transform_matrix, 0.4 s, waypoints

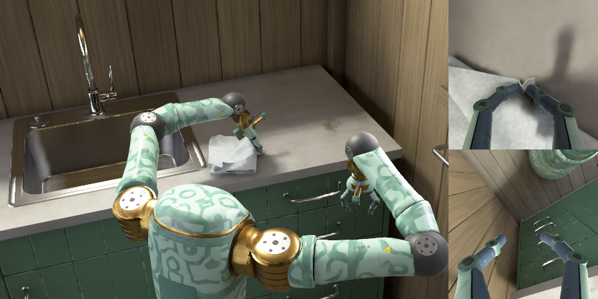R 323 -234 993, 10 3 -99, -26 96 0, 36, tips 0 -24 97, 0 23 97. L 563 149 920, 32 -23 -92, -58 -82 0, 7, tips 0 9 96, 0 -9 96. Camera -764 -604 1856, 71 47 -52, 51 -86 -7
right matrix: -0.960 -0.262 0.099 0.323 -0.261 0.965 0.027 -0.234 -0.103 0.000 -0.995 0.993; gripper: 0.036; thumb: 0.000 -0.024 0.097; index: 0.000 0.023 0.097
left matrix: 0.752 -0.577 0.320 0.563 -0.530 -0.817 -0.226 0.149 0.392 0.000 -0.920 0.920; gripper: 0.007; thumb: 0.000 0.009 0.096; index: 0.000 -0.009 0.096

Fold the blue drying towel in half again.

right matrix: -0.960 -0.262 0.099 0.322 -0.261 0.965 0.027 -0.234 -0.103 0.000 -0.995 0.994
left matrix: 0.755 -0.573 0.320 0.563 -0.525 -0.820 -0.230 0.149 0.394 0.005 -0.919 0.918; gripper: 0.002; thumb: 0.000 0.010 0.096; index: 0.000 -0.003 0.097
